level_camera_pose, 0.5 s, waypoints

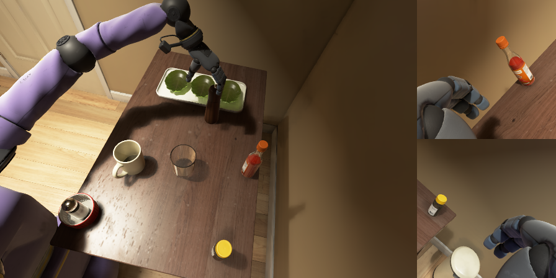R -251 335 -56, 0 100 0, 98 0 -20, 83, tips 17 -11 104, 26 92 107, 7 92 107. L 25 451 487, -2 100 -4, -93 0 36, 83, tips 17 11 104, 26 -92 106, 7 -92 106. Camera 669, 7 84 54, 100 -8 0
R437584236500600500598500480083t500500500i500500500m500500500 L506613372498600496407500536083t500500500i500500500m500500500

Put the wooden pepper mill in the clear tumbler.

L517612381500600500402500520083i500499500
